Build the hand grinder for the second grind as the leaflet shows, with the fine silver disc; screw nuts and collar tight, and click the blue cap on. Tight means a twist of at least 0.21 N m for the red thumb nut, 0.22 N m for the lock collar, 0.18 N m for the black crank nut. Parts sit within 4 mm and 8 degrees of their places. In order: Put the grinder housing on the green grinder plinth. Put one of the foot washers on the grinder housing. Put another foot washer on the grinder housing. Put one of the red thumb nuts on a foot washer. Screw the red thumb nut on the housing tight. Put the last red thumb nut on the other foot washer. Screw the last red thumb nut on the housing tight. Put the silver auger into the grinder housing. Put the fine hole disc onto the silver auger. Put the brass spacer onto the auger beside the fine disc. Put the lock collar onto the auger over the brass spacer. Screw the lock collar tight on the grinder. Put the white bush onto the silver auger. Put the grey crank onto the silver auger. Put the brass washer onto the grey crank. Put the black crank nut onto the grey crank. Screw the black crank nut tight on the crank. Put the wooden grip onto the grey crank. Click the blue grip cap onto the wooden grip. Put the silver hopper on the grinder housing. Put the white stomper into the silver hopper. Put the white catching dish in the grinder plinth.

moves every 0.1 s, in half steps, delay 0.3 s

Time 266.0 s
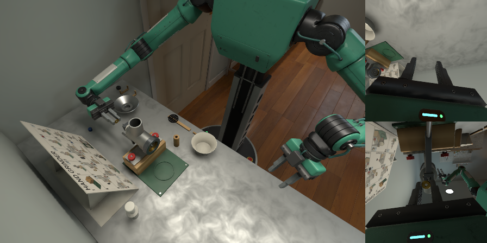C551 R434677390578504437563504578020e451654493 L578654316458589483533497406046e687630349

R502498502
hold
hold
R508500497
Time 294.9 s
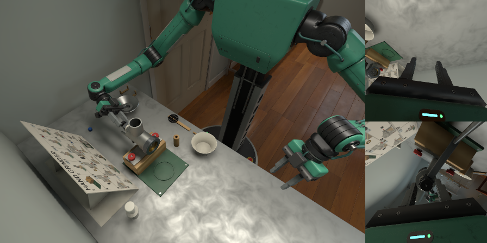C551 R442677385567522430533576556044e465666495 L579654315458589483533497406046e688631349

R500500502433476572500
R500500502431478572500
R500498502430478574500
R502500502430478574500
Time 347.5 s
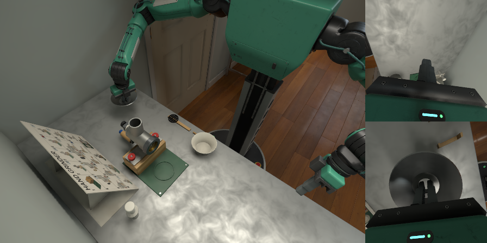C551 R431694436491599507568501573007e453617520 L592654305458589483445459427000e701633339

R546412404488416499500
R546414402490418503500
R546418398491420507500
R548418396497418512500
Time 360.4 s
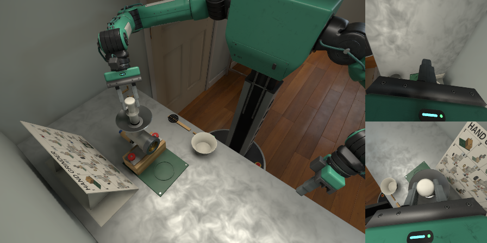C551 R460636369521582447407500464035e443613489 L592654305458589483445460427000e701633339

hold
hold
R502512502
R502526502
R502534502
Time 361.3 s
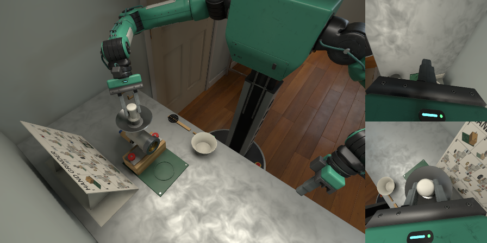C551 R460644369520582447407500464034e444616490 L592654305458589483445460427000e701633339

hold
hold
hold
hold
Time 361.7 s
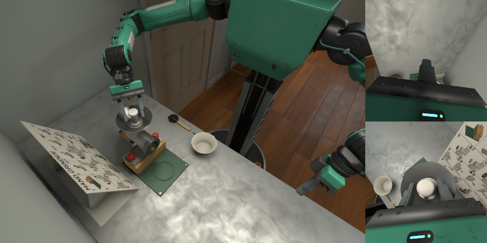C551 R460648369520582447407500464052e445617491 L592654305458589483445460427000e701633339

R496478516
R493456529
R496448542504506496500
R509454549511512489500
R540468562520520482500e497470526
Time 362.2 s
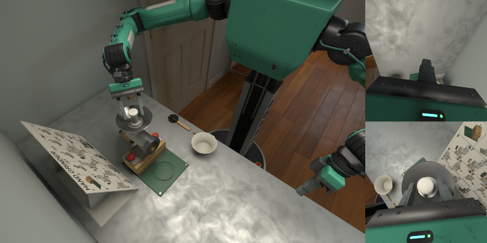C551 R459644372520582447407500464052e445615493 L592654305458589483445460427000e701633339

R573484572526526476495
R599500576533532475500
R613516573535534475495
R619532562536534477500
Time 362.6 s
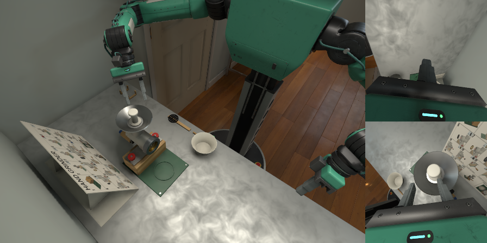C551 R464637383522585453404512476052e444611498 L592654305458589483445460427000e701633339

R616548546536534479496
R608568529534532481500
R599586514532530483497
R583600498527526487500e510556439
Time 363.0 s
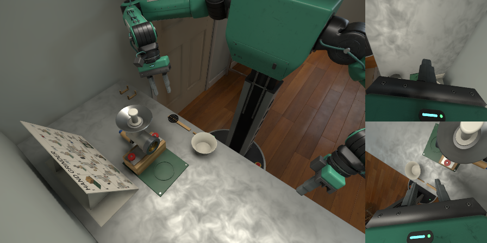C551 R491643398528592471406532510037e444611499 L592654305458589483445459427000e701633339

R566610484523520492500
R547614476513512495500
R533616471
R517612470
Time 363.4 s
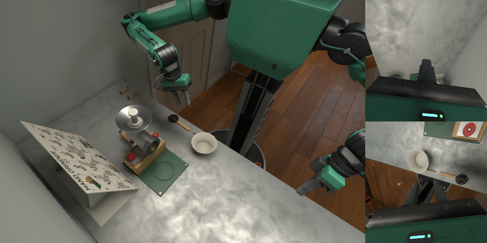C551 R509665397532593485413536535034e447623487 L592654305458589483445460427000e701633339

R509604471
R506580478
R509554489
R504524496
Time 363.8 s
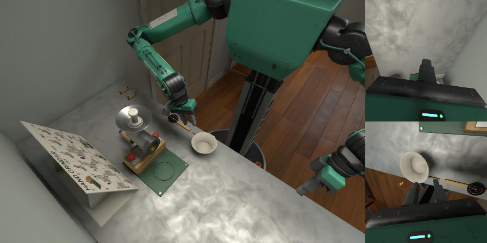C551 R514689391533593486415536538034e452636481 L592654305458589483445460427000e701633339

R502506500
hold
hold
hold
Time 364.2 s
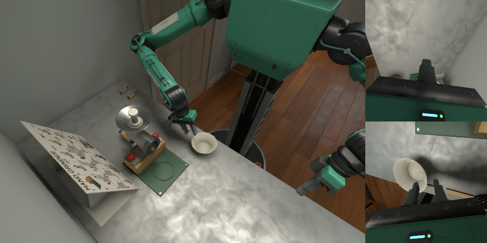C551 R515696389533593486415536537034e454640480 L592654305458589483445460427000e701633339

hold
R504516498
R511536495
R513544493
R513542493
R513536495e509514487
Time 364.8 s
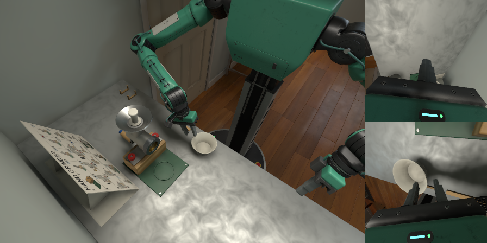C551 R516700388533593486415536537034e456642479 L592654305458589483445460427000e701633339

R510526499
R506514501
hold
hold
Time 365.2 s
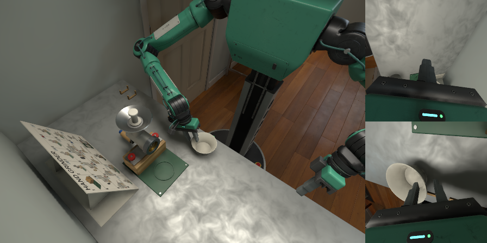C551 R518708386533593486414536537034e458645477 L592654305458589483445460427000e701633339

R500498502500500500466
hold
hold
hold
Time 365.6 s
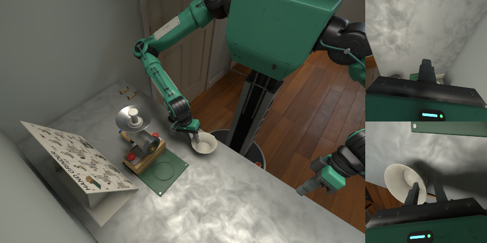C551 R519709386533593486414536537029e458645477 L592654305458589483445460427000e701633339

hold
hold
R500472502
R500448500502506502500
R497438490506530505500
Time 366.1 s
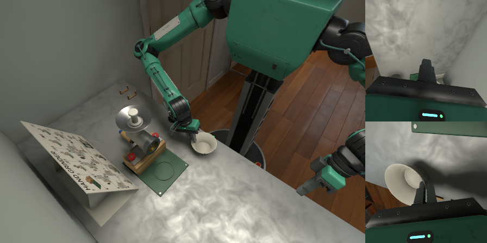C551 R519709386533593485414536537004e458645477 L592654305458589483445460427000e701633339

R492444479511558507500
R484452460513576509500
R475462445511586509500
R470474433505592509500e524518442
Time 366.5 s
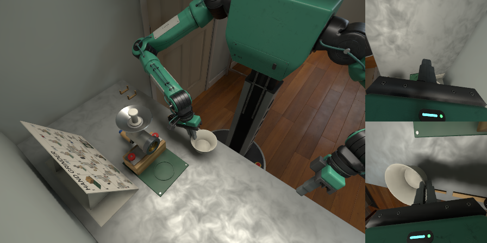C551 R518698384526595484424531557004e457644474 L592654305458589483445460427000e701633339

R469484427501594508500e530522439
R465498424497596508500e538530441
R463512428491594507500e545538450
R462524438485594505500e548542464
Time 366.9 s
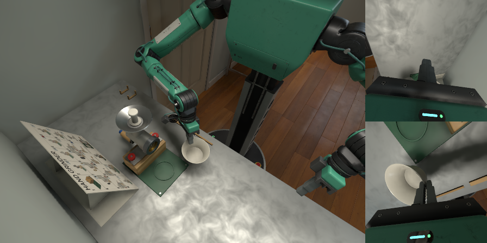C551 R511692370506597478475522594004e462648462 L592654305458589483445460427000e701633339

R460530454482590504500e548542481
R455530488483572504500e531534507
R450526517486548503500e511520531
R451520531492526501500e494508542
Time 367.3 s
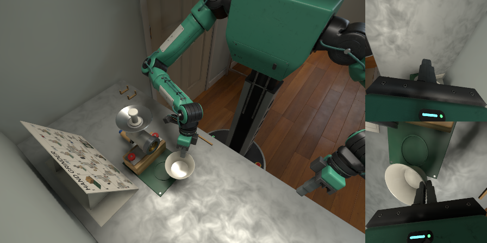C551 R504696357488596474534528590004e470654455 L592654305458589483445460427000e701633339

R459512532e486498537
R478506520
hold
hold
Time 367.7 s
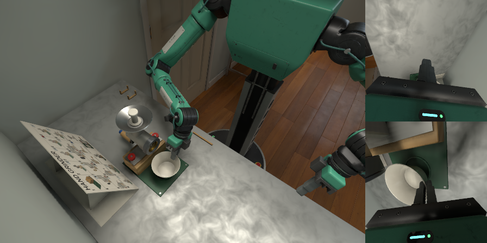C551 R493701360478594473559535573004e472659462 L592654305458589483445460427000e701633339

R502496502498500502500
hold
hold
hold
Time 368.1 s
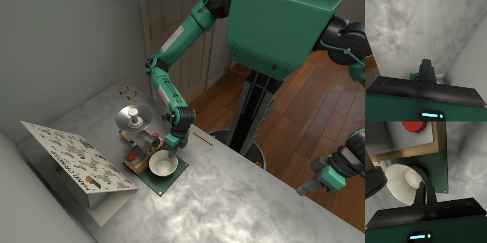C551 R493702361478593472559536573004e472659463 L592654305458589483445460427000e701633339

hold
R498498502
hold
hold
R500498504
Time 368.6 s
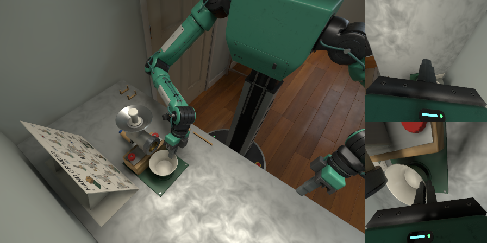C551 R493702361477593472558536573004e472659463 L592654305458589483445460427000e701633339

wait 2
R500508500
R500518498
R500522500498500502500
R502520502498500500519
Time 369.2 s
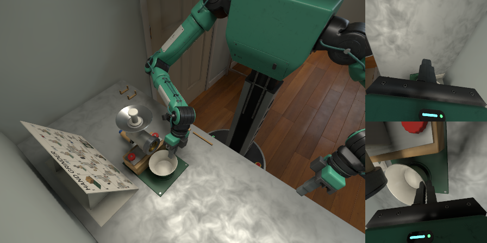C551 R492702361477593472558536573004e472659463 L592654305458589483445460427000e701633339

R502512502
hold
hold
hold
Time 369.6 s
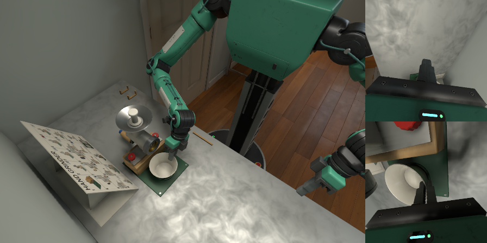C551 R493707360477593472559536573017e473660463 L592654305458589483445460427000e701633339

hold
R507474511 L500498504500500500540
R514448521500494502500e483486504 L500498504500500500540
R519436528501468506500e465468513 L502498504500500500540
R523436534505436511503e452454521 L502498504500500500540
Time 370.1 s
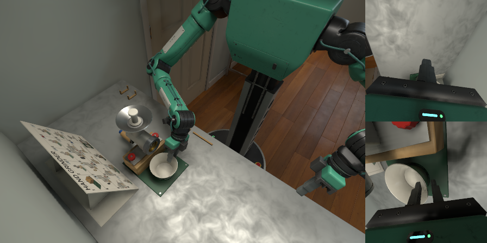C551 R493705361477593472558536573023e473660464 L592654305458589483445460427008e701633339

R526430545513416515500e444440517
R527420553520408518512e441430508
R523408554522404520500e441422502
R517400552518404520510e446416501
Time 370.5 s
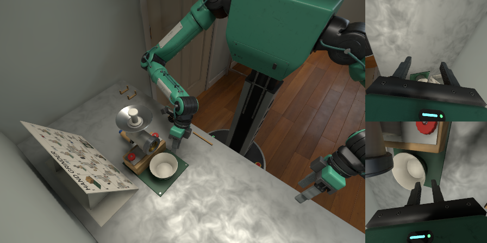C551 R498691368483593467522536591026e464651467 L592654305458589483445460427069e701633339

R507392549516402522500e447410503
R498382544512402523511e451406507 L500496502
R485374533508406523500e455402512
R474370520502412520511
